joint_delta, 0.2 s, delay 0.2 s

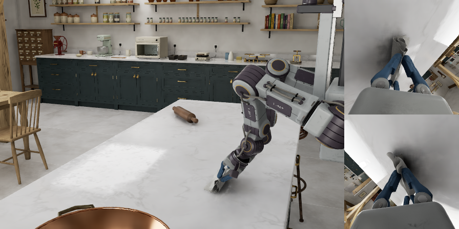R joints 113 1 45 115 47 32 -74, 404 -59 976, 60 8 -80, -80 1 -60, 2. L joints 116 -4 41 114 42 30 -71, 405 51 977, 60 -9 -80, 80 -1 60, 1. Torso joints 582. Base. Camera -6 1250 1524, 44 -86 -24, -89 -46 0

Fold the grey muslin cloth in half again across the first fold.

R427423476528585632641515 L427422481528586628637516
